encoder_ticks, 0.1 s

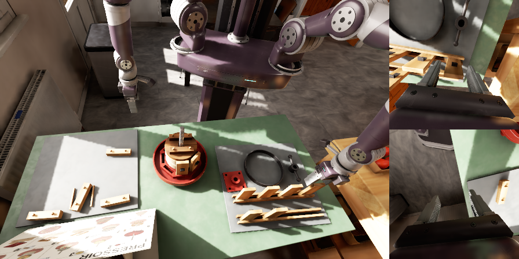R joints 54 8 76 91 2 5 15, 202 -383 132, 0 0 -100, 95 32 0, 70. L joints 35 49 24 95 2 13 -19, 367 403 121, 0 -1 -100, -30 95 -1, 62. Torso joints 881. Base. Camera 744 -41 760, -60 -6 -80, -22 97 9
2663,2136,2918,3085,2070,2100,2222,70,2448,2607,2317,3123,2065,2196,1833,62,881,0,0,2048

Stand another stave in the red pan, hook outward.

2663,2136,2918,3084,2069,2100,2222,70,2447,2619,2321,3117,2053,2184,1846,62,881,0,0,2048
